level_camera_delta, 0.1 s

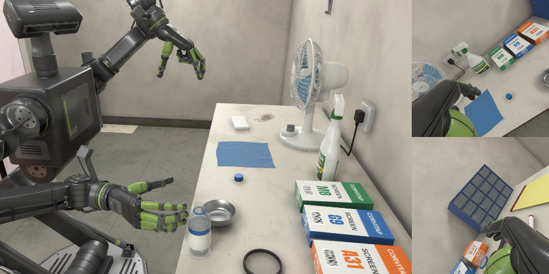R -64 385 549, 95 0 31, 31 -4 -95, 96, tips 15 -12 123, 21 106 124, 4 106 125, -13 107 122, -28 104 102. L -72 210 890, 0 100 0, -99 0 11, 96, tips 15 12 123, 23 -106 124, 6 -106 125, -10 -40 66, -21 -39 60. Camera 540, 0 42 91, 100 -1 0

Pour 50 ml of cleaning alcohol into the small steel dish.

R495510486500509503500t500500500i500500500m500500500r500500500 Lt500500500i500500500m500500500r500500500l500500501
